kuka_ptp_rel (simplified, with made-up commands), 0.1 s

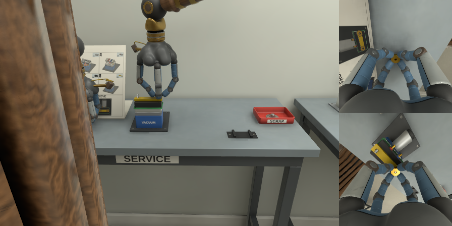R joints 51 94 -107 110 88 -73 151, 637 -252 136, 0 -1 -100, -3 -100 1, 22, tips 0 -21 178, 21 0 178, 0 21 178, -21 0 178. L joints 23 82 -111 92 81 -69 114, 668 28 19, 0 0 -100, -73 -68 0, 22, tips 0 21 177, 21 0 177, 0 -21 177, -21 0 178. Torso joints 412. Base. Camera -231 -221 465, 90 -7 -43, -9 -100 -2

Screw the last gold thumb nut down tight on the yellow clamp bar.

R: PTP_REL {A1 0.21, A2 -0.34, A3 0.19, A4 0.03, A5 -0.24, A6 -0.07, A7 4.23}
R: GRIP(23.6)
R: SET_thumb({thumb_x 0.0, thumb_y -1.4, thumb_z 0.7})
R: SET_index({index_x 1.4, index_y -0.1, index_z 0.7})
R: SET_middle({middle_x 0.0, middle_y 1.4, middle_z 0.7})
R: SET_ring({ring_x -1.9, ring_y 0.0, ring_z 0.7})
L: GRIP(7.2)
